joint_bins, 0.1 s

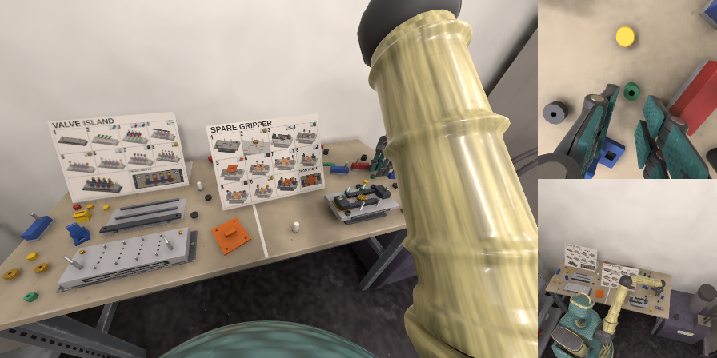R joints 132 -6 -37 90 38 -56 29, 779 -475 41, 0 0 -100, 97 26 0, 30. Torso joints 502. Base. Camera 136 0 502, 78 1 -63, 1 -100 0

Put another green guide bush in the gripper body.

127 128 129 129 128 130 128 68 128 128 128 128
